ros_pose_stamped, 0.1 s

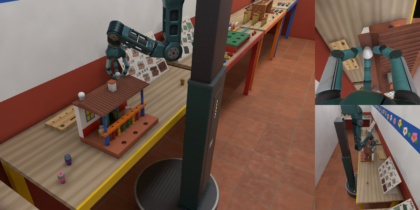R 308 93 238, 0 -1 -100, -69 72 -1, 32, tips 0 -24 153, 21 12 153, -21 12 153. Base. Camera -396 1035 774, 39 -76 -53, -89 -46 0
pose: {position: {x: 0.3079, y: 0.0933, z: 0.2382}, orientation: {x: 0.375, y: -0.927, z: 0.003, w: 0.001}}
gripper: {position: 0.0318}
thumb: {thumb_x: 0.0000, thumb_y: -0.0242, thumb_z: 0.1527}
index: {index_x: 0.0210, index_y: 0.0121, index_z: 0.1530}
middle: {middle_x: -0.0208, middle_y: 0.0120, middle_z: 0.1526}
base: {forward: 0.0000, left: 0.0000, turn_left: 0.000}

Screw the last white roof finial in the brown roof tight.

pose: {position: {x: 0.3081, y: 0.0933, z: 0.2384}, orientation: {x: 0.508, y: -0.862, z: 0.004, w: 0.001}}
gripper: {position: 0.0330}
thumb: {thumb_x: 0.0000, thumb_y: -0.0250, thumb_z: 0.1527}
index: {index_x: 0.0204, index_y: 0.0116, index_z: 0.1530}
middle: {middle_x: -0.0218, middle_y: 0.0120, middle_z: 0.1526}
base: {forward: -0.0001, left: 0.0000, turn_left: 0.000}
